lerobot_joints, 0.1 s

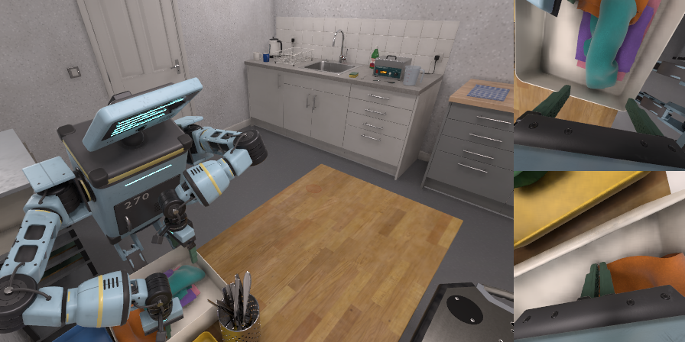R joints 108 38 -109 105 76 -75 86, 451 -197 771, -3 -10 -99, -26 -96 10, 4. L joints 129 8 -105 117 96 -72 18, 335 -22 912, 0 0 -100, -100 -3 0, 100. Torso joints 412. Base. Camera 996 -297 1651, -60 59 -54, 72 70 -4
{"right_j1.pos": 107.7, "right_j2.pos": 38.1, "right_j3.pos": -108.8, "right_j4.pos": 105.3, "right_j5.pos": 76.3, "right_j6.pos": -75.0, "right_j7.pos": 85.9, "right_grip.pos": 4, "left_j1.pos": 128.9, "left_j2.pos": 7.7, "left_j3.pos": -105.4, "left_j4.pos": 116.6, "left_j5.pos": 95.7, "left_j6.pos": -72.2, "left_j7.pos": 18.2, "left_grip.pos": 91, "t1.pos": 412.3, "forward.pos": 0.0, "left.pos": 0.0, "turn_left.pos": 0.0}

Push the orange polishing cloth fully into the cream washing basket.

{"right_j1.pos": 108.3, "right_j2.pos": 38.0, "right_j3.pos": -108.2, "right_j4.pos": 105.9, "right_j5.pos": 76.9, "right_j6.pos": -75.9, "right_j7.pos": 86.4, "right_grip.pos": 2, "left_j1.pos": 129.0, "left_j2.pos": 7.8, "left_j3.pos": -105.4, "left_j4.pos": 116.7, "left_j5.pos": 95.7, "left_j6.pos": -72.2, "left_j7.pos": 18.2, "left_grip.pos": 91, "t1.pos": 412.3, "forward.pos": 0.0, "left.pos": 0.0, "turn_left.pos": 0.0}
